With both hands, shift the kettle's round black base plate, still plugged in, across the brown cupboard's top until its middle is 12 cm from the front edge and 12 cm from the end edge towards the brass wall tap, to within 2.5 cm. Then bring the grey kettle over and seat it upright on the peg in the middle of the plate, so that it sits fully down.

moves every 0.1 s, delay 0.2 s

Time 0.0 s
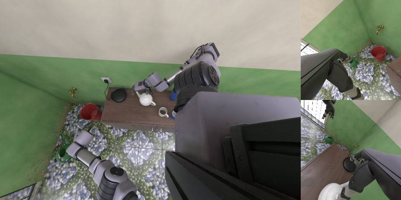C569 R476685336500600500400500509096t515488623i526605624m505606625r484606622l460602603e573604354 L376704258500600500600500491096t515512623i526395624m505394625r484394622l460398603e459619210 E414569

hold
E509500
E531499
E563497
E597495
E624494
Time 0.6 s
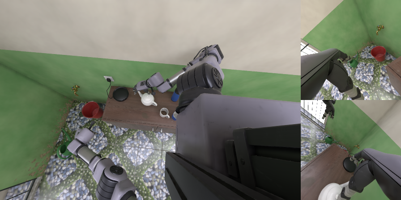C569 R483685337500600500401500515096t515488623i526605624m505606625r484606622l460602603e581604348 L377704266500600500599500485096t515512623i526395624m505394625r484394622l460398603e457619212 E418569

E641494
E643494
E633494
E611495
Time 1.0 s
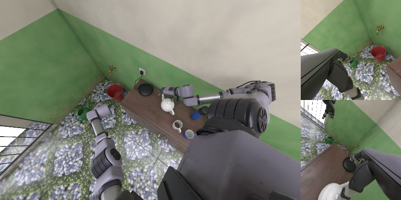C567 R536686329500600500422500563096t515488623i526605624m505606625r484606622l460602603e626605289 L409704321500600500577500437096t515512623i526395624m505394625r484394622l460398603e451620234 E448567

E579496
hold
hold
hold
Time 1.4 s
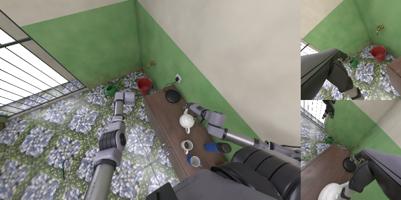C566 R573686300500600500459500591096t515488623i526605624m505606625r484606622l460602603e636605225 L456704350500600500541500409096t515512623i526395624m505394625r484394622l460398603e455620253 E475566

hold
hold
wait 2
R498499504500504502500 L490508494502495501500
R496498509500508505500 L478518488504490501500
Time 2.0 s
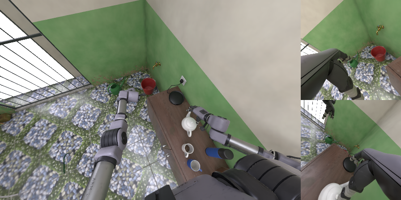C566 R576686297500600500462500593096t515488623i526605624m505606625r484606622l460602603e636605219 L461704351500600500538500407096t515512623i526395624m505394625r484394622l460398603e456620255 E477566

R492497512499511507500 L467529479505485501500
R490496516498513509500 L461531477508482502500
R489495517498514510500 L457533473510481502500
R489495517498515510500 L457532470512481502500
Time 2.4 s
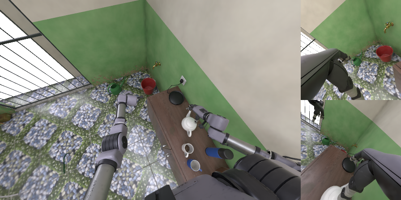C566 R573685301491600499475498597096t515488623i526605624m505606625r484606622l460602603e632612218 L450713345498600506553506415096t515512623i526395624m505394625r484394622l460398603e454629247 E477566

R487495517498514511500 L456530467514482502500
R486496516498514511500 L457529463516483501500
R485496515497513511500 L460523462519485500500
R484496515497512511500 L462519462521487499500
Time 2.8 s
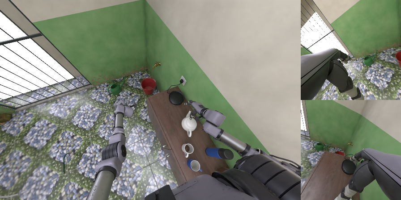C566 R568683308477597500494499600096t515488623i526605624m505606625r484606622l460602603e627619218 L433725335493597521572520433096t515512623i526395624m505394625r484394622l460398603e453636239 E477566

R485496514497511511500 L468513464521491496500
R486497513497510510500 L475505470520494495500
R485497512496509510500 L479501472519495494500
R483496512496508510500 L484496477518498491500
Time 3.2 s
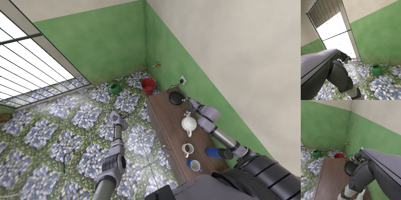C566 R561681315461592501512504599096t515488623i526605624m505606625r484606622l460602603e619629219 L416733320491588547583533455096t515512623i526395624m505394625r484394622l460398603e451645225 E477566

R483497512496508510500 L488494479518500489500
R480497514495509512500 L497498479514502484500
R478496515494509512500 L511505482509504479500
R479496512494507511500 L514507485505504481500
